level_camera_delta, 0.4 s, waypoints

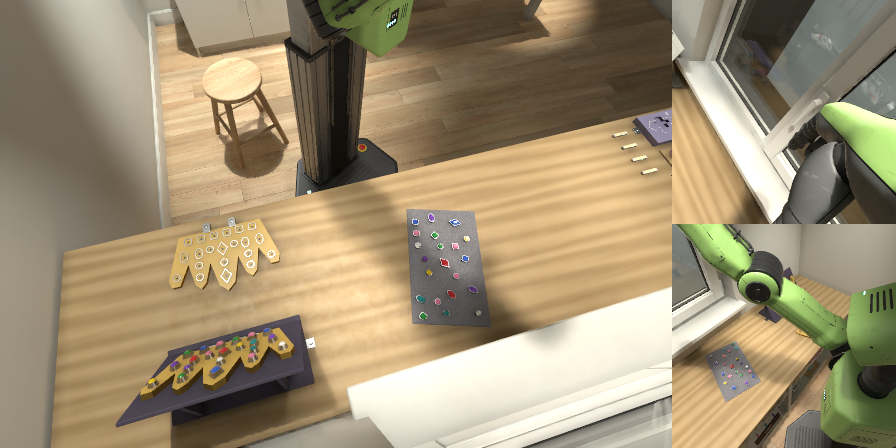R 406 180 390, 0 100 0, 71 0 -71, 72, tips 15 -12 123, 15 106 124, 6 44 75, -10 40 66. Base. Camera 882, 0 91 42, 100 0 0

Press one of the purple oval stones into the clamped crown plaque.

R512525479500498501482t500514501i500487501m500500500r500500500 B500500500
